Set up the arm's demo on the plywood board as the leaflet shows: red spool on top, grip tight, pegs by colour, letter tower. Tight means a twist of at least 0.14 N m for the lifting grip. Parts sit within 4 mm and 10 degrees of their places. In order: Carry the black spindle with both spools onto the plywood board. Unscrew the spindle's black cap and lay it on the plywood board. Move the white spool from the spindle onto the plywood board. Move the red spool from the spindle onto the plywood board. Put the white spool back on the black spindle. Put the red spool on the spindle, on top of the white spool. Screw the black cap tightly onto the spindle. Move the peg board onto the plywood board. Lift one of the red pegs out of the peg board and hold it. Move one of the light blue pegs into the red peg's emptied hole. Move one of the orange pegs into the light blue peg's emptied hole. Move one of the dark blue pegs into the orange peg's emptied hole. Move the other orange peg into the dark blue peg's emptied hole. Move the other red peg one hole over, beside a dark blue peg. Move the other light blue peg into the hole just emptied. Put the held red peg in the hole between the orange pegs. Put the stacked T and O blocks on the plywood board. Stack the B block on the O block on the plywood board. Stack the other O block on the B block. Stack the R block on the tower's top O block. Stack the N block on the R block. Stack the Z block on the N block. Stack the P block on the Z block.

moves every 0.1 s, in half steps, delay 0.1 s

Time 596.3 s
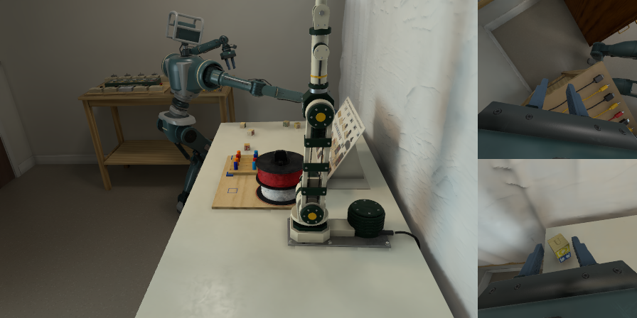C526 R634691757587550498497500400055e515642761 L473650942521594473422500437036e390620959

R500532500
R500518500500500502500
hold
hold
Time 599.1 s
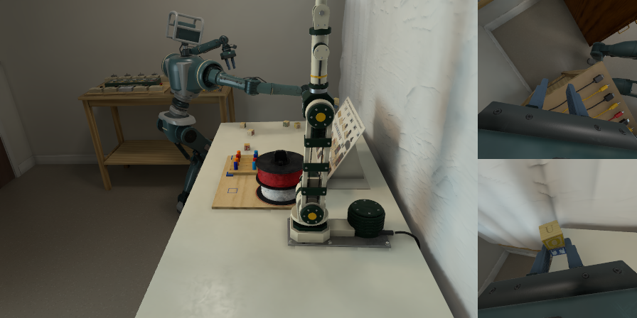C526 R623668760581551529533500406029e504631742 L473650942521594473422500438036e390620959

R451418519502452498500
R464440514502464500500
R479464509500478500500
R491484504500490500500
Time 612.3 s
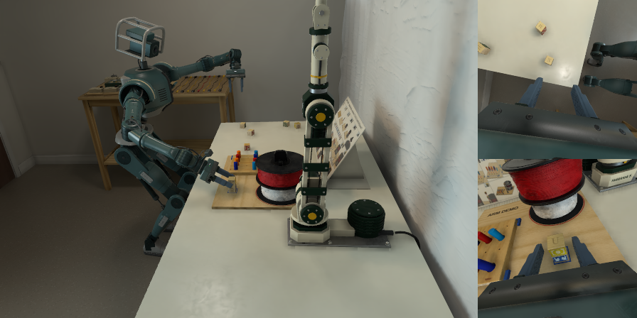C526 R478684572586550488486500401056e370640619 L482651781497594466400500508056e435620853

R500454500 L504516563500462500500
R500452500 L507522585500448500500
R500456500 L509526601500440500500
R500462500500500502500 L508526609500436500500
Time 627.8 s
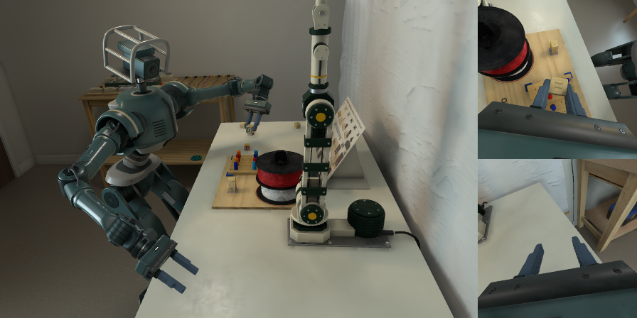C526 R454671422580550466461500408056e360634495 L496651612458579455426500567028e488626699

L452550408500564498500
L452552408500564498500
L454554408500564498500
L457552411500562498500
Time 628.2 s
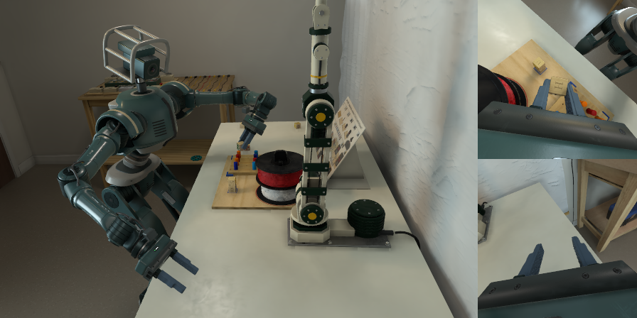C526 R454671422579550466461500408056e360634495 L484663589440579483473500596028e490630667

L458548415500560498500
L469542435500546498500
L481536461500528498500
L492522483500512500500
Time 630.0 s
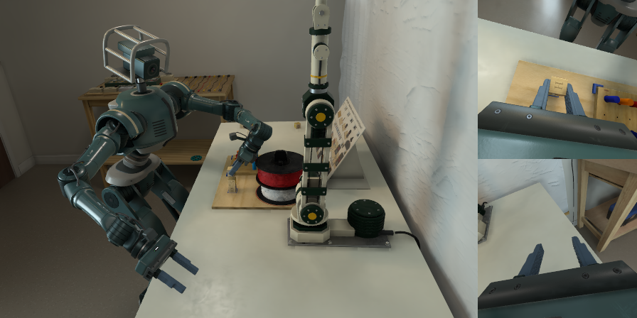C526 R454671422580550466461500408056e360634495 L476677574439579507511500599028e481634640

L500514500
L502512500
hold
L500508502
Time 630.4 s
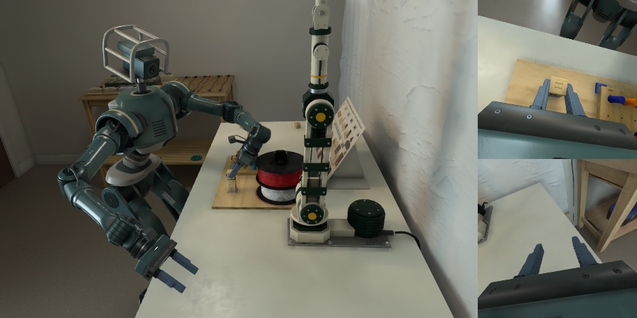C526 R453671422580550466461500408056e360634495 L476679574441581506511501599028e481634640

hold
hold
L500506502504500507527
hold
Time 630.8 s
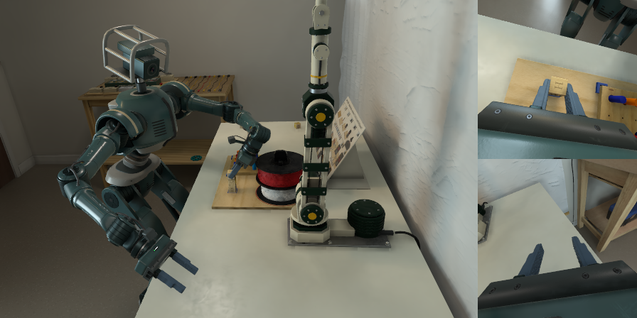C526 R453671422580550466461500408056e360634495 L476679574441581506511501599034e481634640

L500506502
L500506502501500506500
hold
hold
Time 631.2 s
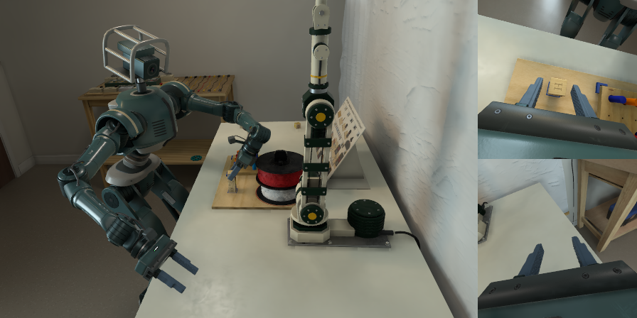C526 R453671422580550466461500408056e360634495 L476679574441581506511501599055e481634640

L500496502
L500478502
L500458502
L498448500
L504450507500496502500
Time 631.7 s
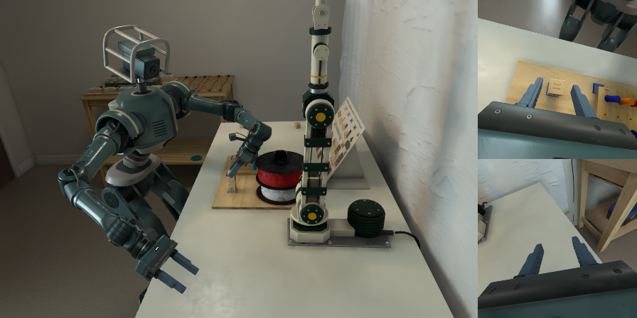C526 R454671422580550466461500408056e360634495 L476673574439579507511500599055e481631640

L511460520500486502500
L524472542500474500500e535492574
L538488567502458500500e544500613
L546500586502446500500
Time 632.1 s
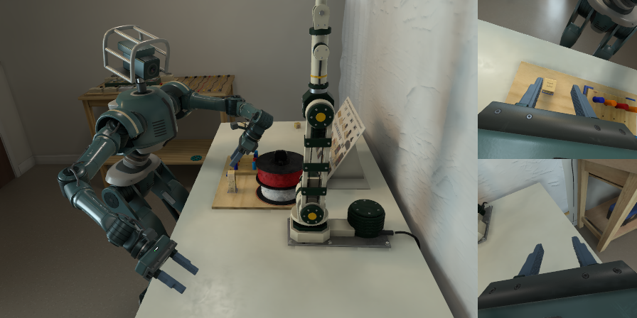C526 R454671422580550466461500408056e360634495 L481666583439579495491500600055e488629655

L550502593500442500500
L552500595500442500500
L555500596502440502500
L555502596502442502500
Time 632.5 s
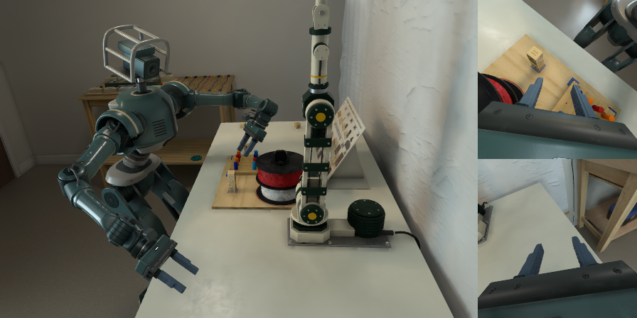C526 R454671422580550466461500408056e360634495 L491666601447580472453499588055e490631688

L557500596502442500500
L557500596500442500500
L557500596500442500500e455488607
L559500597502440500500
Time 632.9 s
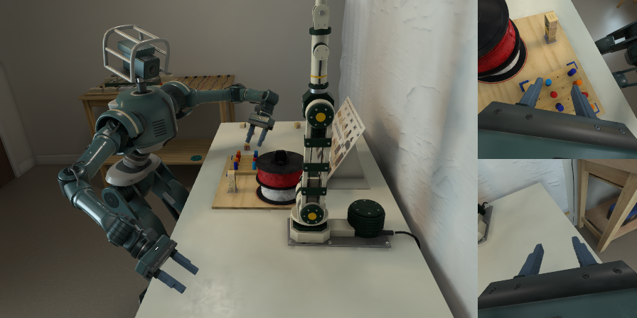C526 R454671422580550466461500408056e360634495 L505666626467580450416498554055e482631715

L560500599502440500500
L558502602502442500500
L558504602502442500500
L558508602502442500500
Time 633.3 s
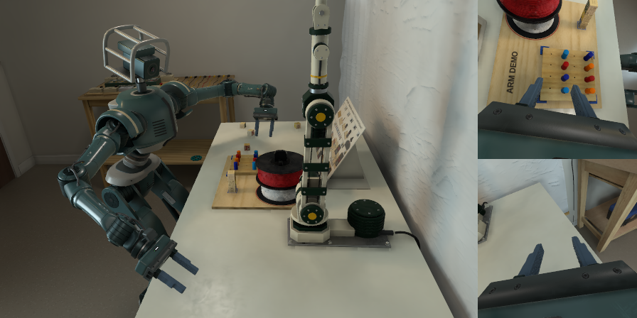C526 R454671422580550466461500408056e360634495 L517666646489581443401498516055e469629732

L560512601502440500500
L560514603502440500500
L558520604502440500500
L557522604502440500500
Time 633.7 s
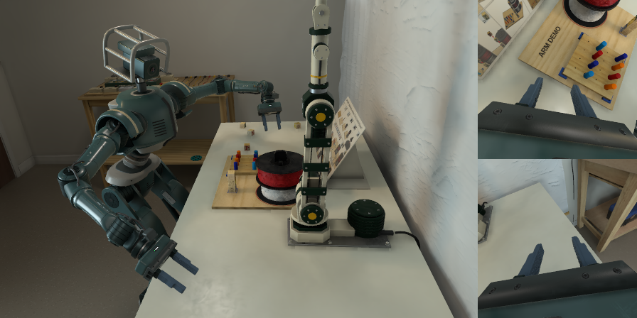C526 R454671422580550466461500408056e360634495 L531669671519582446406498465055e458628742

L557524606502440500500
L557524606502442500500
L557524606502442500500
L555524608502440500500
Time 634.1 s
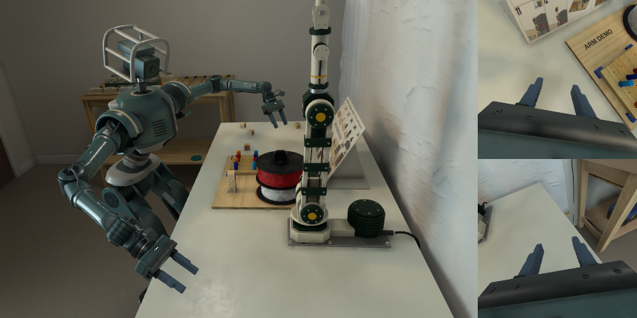C526 R454671422580550466461500408056e360634495 L542674692538583459428499431055e452627745

L553524609500440500500
L553524609500440500500
L553522609502440500500
L552524611502440500500
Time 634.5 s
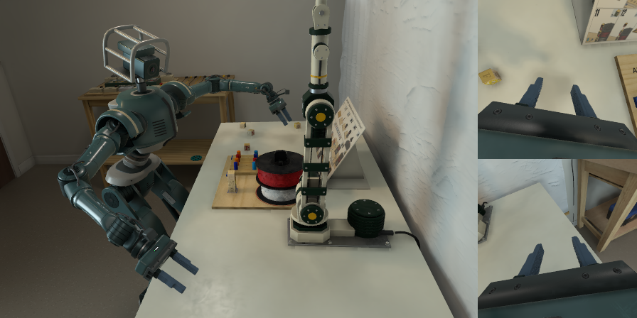C526 R454671422580550466461500408056e360634495 L554679717552583480466499406055e453628745

L552524609502440500500e532506480
L548522602502444500500e539506475
L541518589502450500500e541506472
L530514567502462502500e535508472
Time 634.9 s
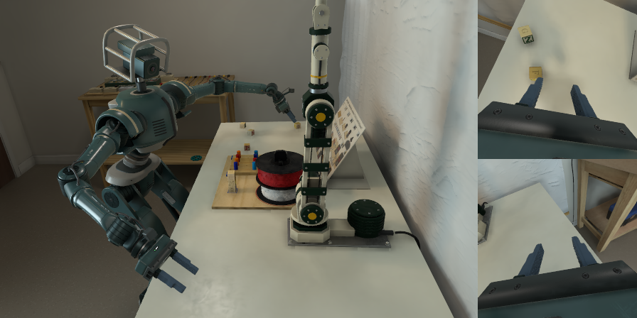C526 R454671422580550466461500408056e360634495 L565685742555583508513501401055e461629740

L522506542502474500500
L511506522502486500500
hold
L502500500
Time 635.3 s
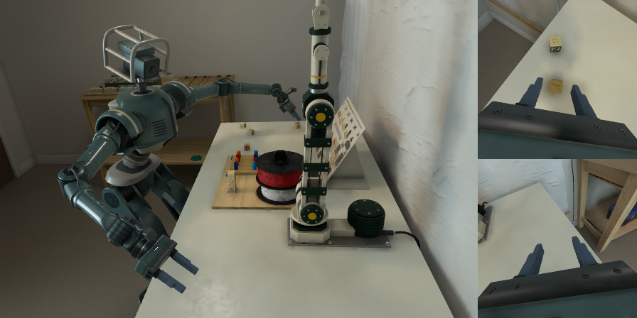C526 R454671422580550466461500408056e360634495 L568686749554583516526502403055e464630736

hold
hold
L503516497
L505530497498500498500
L506540499
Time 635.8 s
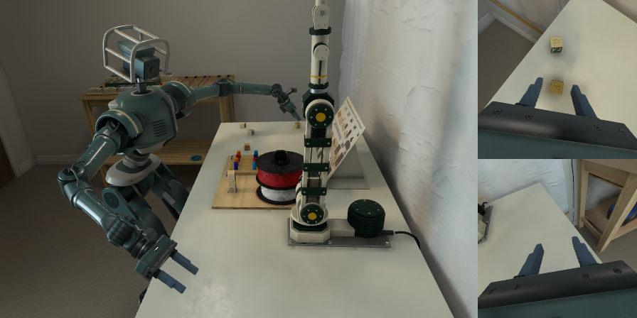C526 R453671422580550466461500408056e360634495 L569688748554583515526501403055e465632736

L502542500
L500536498
L500528500
hold
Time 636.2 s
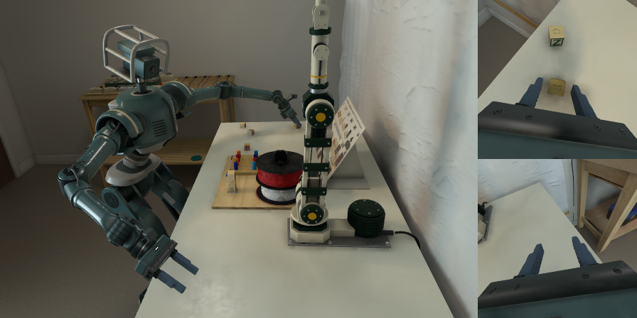C526 R454671422580550466461500408056e360634495 L569697748554583515526500403055e467634734

L500504500
hold
hold
L500500500500502500460
L500500500500502500460
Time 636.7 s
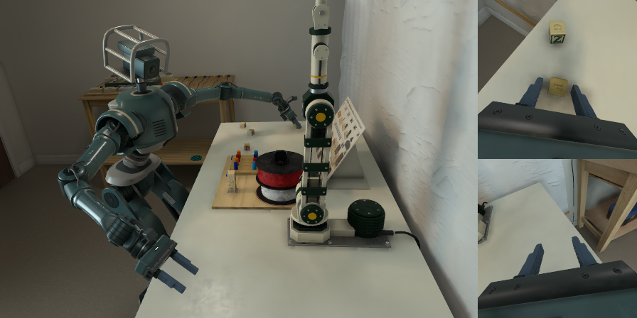C526 R454671422580550466461500408056e360634495 L569698748554583515525501403055e467634734

L500500500500500500460
L500500500500498500460
L500500500500500500465
hold
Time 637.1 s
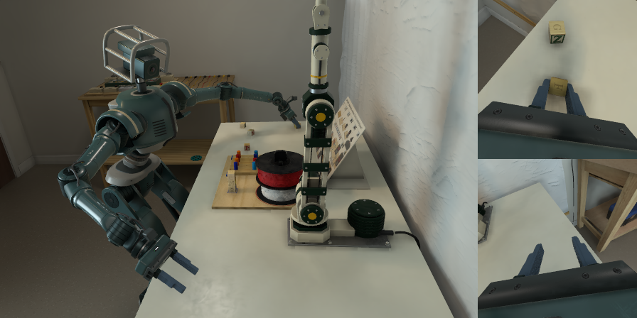C526 R454671422580550466461500408056e360634495 L569698748554583515525501403029e467634734

L500496500
L500476500
L497454497500502500500
L484448473500516500500
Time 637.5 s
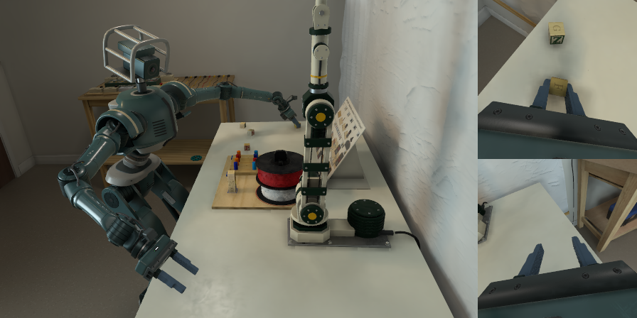C526 R454671422580550466461500408056e360634495 L569693748554583514524501403028e466633735

L467452444500532500500
L451458421500546500500
L441460403500556500500
L435462396500562500500
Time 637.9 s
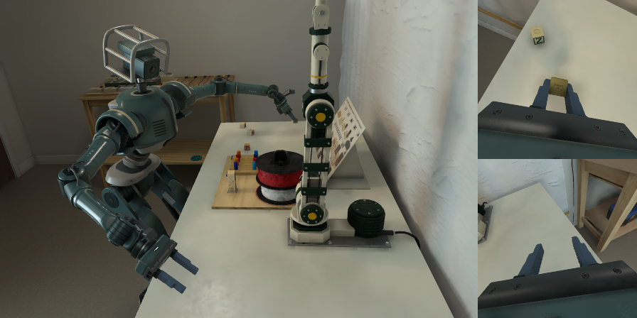C526 R454671422580550466461500408056e360634495 L561684735557582500498501400028e455628744

L435464394498564500500
L432464392498564500500
L431464395500562502500
L431462395500564502500
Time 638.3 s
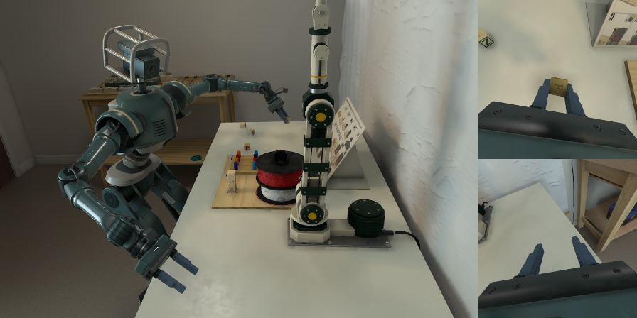C526 R454671422580550466461500408056e360634495 L545674709549583471448501415028e447625748

L431464397498564500500
L429464397498562500500
L427462396498562500500
L427462396500564502500
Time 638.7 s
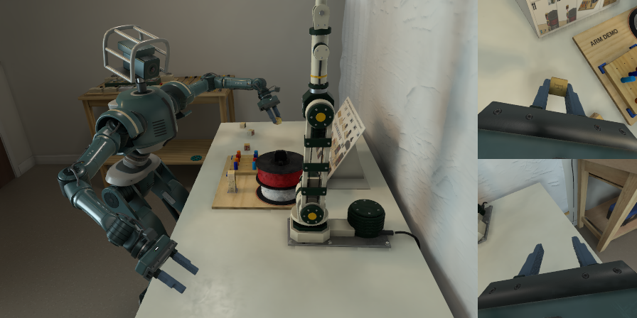C526 R454671422580550466461500408056e360634495 L532667689533582454418501442028e447625748

L429464397500564502500
L431470397498562502500
L432474392498564500500e556502467
L440484391500564500500e568500456
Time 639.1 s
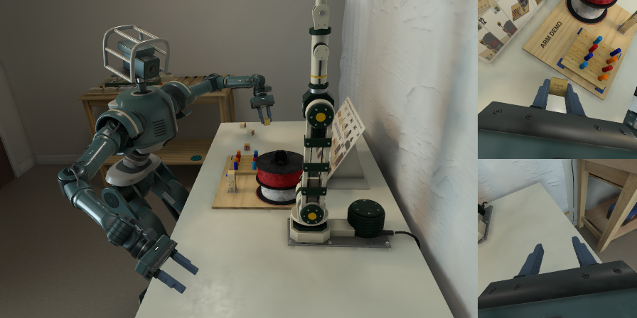C526 R454671422580550466461500408056e360634495 L514659663504582443400500493028e456626743

L448494389500564500500e577502441
L454502387500562500500
L458506388500560500500
L458510388498560502500
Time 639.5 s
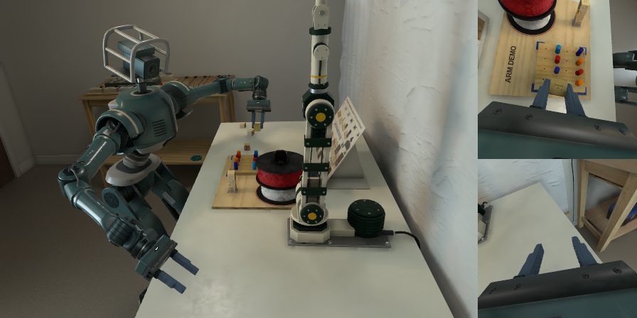C526 R454671422580550466461500408056e360634495 L505659641480582447406500535028e474627727

L461510390498560502500
L461510392500560500500
L461510392500560498500e552496369
L463508390500562498500e541494355
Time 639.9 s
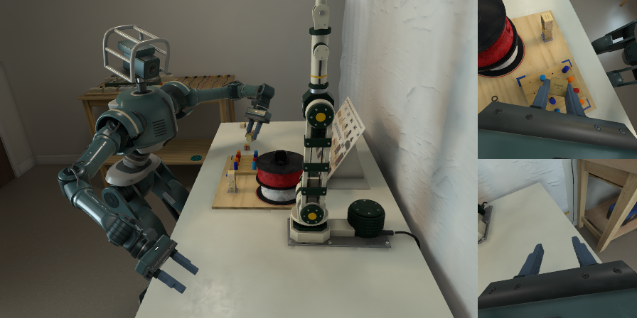C526 R454671422579550466461500408056e360634495 L495661614455582464437499578028e488629700

L463508392500560500500e525500349
L463510393500560500500e508498344
L465510393500560498500e490490338
L469508398500556498500
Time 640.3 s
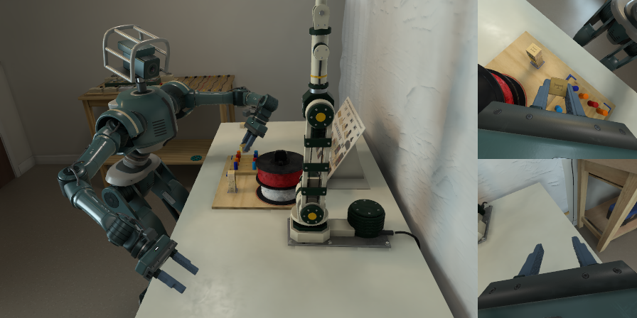C526 R454671422579550466461500408056e360634495 L488663593444581485474499596028e490628665

L470508406500552500500
L478514429500540498500
L486518456500524498500
L496512480498510498500
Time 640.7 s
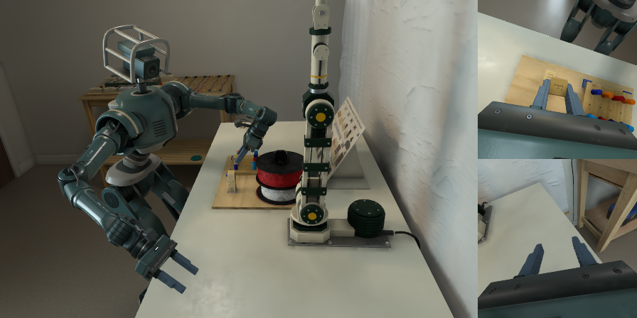C526 R453671422580550466461500408056e360634495 L482666575442582505508499600028e480626638

L499506494
L502502500500500500500
hold
hold
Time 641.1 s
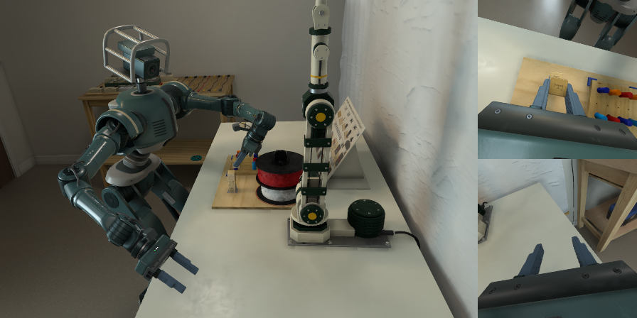C526 R454671422580550466461500408056e360634495 L482667574443582506511500599028e479626637

hold
hold
L486504501
L472510502
L470514503
